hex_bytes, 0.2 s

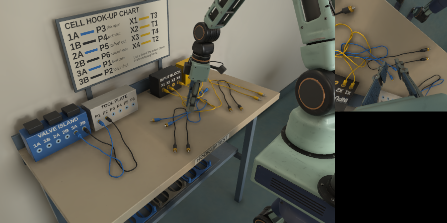R 68 526 840, -18 98 -1, 3 0 -100, 28. Base. Camera 620, -2 55 83, 100 4 0

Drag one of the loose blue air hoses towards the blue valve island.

8C67EF8847FD81D7ADCC4800800800
